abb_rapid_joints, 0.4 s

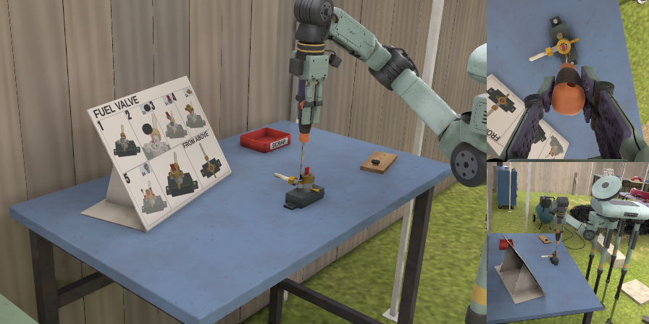R joints 14 114 -60 95 -61 115 -161, 553 271 238, 0 0 -100, -97 26 0, 32. Torso joints 586. Base. Camera -384 1311 631, 70 -63 -35, -66 -75 3
MoveAbsJ [14.1,113.8,-59.6,95.2,-60.9,115.0,-160.8], vmax, fine, tool0;
g_MoveTo 31.9;
Set_torso [585.8];
Set_base [0.0,0.0,0.0];

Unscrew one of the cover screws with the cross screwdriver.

MoveAbsJ [14.0,114.4,-59.5,94.4,-60.5,115.4,-160.1], vmax, fine, tool0;
g_MoveTo 0.0;
Set_base [-0.1,0.0,0.0];
